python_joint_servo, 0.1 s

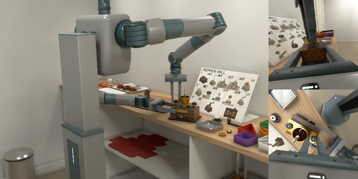R joints 97 18 -127 114 81 -56 -128, 489 -72 112, 0 0 -100, -70 72 0, 29. L joints 7 23 -46 97 108 -22 92, 492 -79 58, 39 -92 -9, -92 -39 0, 100. Torso joints 879. Base. Camera -842 -1400 607, 59 78 -22, 79 -61 -3
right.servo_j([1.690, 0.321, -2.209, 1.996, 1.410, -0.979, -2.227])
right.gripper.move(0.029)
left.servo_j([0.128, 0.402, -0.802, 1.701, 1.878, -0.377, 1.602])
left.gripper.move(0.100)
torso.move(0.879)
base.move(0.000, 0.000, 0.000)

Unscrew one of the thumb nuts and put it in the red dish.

right.servo_j([1.656, 0.345, -2.166, 1.999, 1.391, -1.025, -1.579])
left.servo_j([0.124, 0.400, -0.802, 1.701, 1.873, -0.366, 1.601])
left.gripper.move(0.090)
torso.move(0.881)
